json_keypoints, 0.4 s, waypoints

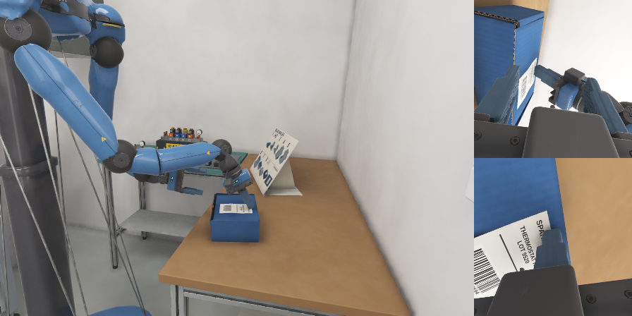R 631 24 92, 48 1 -88, 88 3 48, 0. L 447 109 141, 99 2 -16, 16 0 99, 76. Base. Camera 583 -922 507, 0 97 -25, 100 1 3
{"right": {"points": [573.9, 23.3, 197.3, 622.6, 23.9, 87.1, 640.1, 24.5, 96.7]}, "left": {"points": [329.0, 106.0, 160.4, 455.1, 109.0, 188.8, 439.8, 108.7, 93.6]}, "base": [0.0, 0.0, 0.000]}

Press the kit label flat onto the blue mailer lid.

{"right": {"points": [574.9, 23.3, 189.8, 622.7, 23.9, 79.3, 640.3, 24.5, 88.7]}, "left": {"points": [341.2, 185.3, 180.6, 468.6, 189.0, 218.3, 450.9, 188.4, 105.7]}, "base": [-0.3, -0.6, 0.000]}
